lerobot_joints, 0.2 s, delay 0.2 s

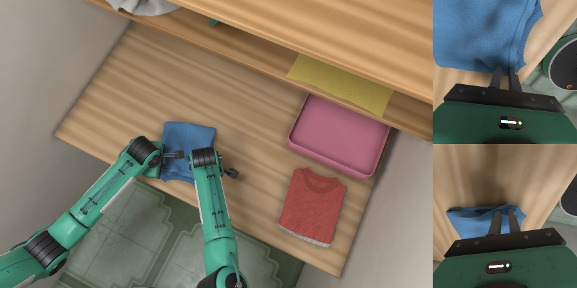R joints 55 -3 -68 37 52 -65 -72, 714 23 41, 11 12 -99, -93 -33 -14, 17. L joints 27 1 -15 69 7 -86 -57, 666 160 40, 15 -2 -99, -94 -33 -13, 17. Torso joints 823. Base. Camera 410 -214 1265, 31 19 -93, 46 -89 -2
{"right_j1.pos": 54.7, "right_j2.pos": -3.2, "right_j3.pos": -68.1, "right_j4.pos": 36.7, "right_j5.pos": 51.8, "right_j6.pos": -65.5, "right_j7.pos": -71.7, "right_grip.pos": 15, "left_j1.pos": 27.3, "left_j2.pos": 0.9, "left_j3.pos": -15.2, "left_j4.pos": 68.8, "left_j5.pos": 6.8, "left_j6.pos": -86.3, "left_j7.pos": -57.2, "left_grip.pos": 15, "t1.pos": 822.5, "forward.pos": 0.0, "left.pos": 0.0, "turn_left.pos": 0.0}

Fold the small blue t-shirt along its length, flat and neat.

{"right_j1.pos": 54.0, "right_j2.pos": -4.1, "right_j3.pos": -68.0, "right_j4.pos": 34.3, "right_j5.pos": 51.6, "right_j6.pos": -63.8, "right_j7.pos": -72.9, "right_grip.pos": 12, "left_j1.pos": 26.4, "left_j2.pos": 0.8, "left_j3.pos": -15.4, "left_j4.pos": 67.9, "left_j5.pos": 6.6, "left_j6.pos": -84.6, "left_j7.pos": -57.1, "left_grip.pos": 14, "t1.pos": 822.5, "forward.pos": -0.2, "left.pos": 0.0, "turn_left.pos": 0.0}
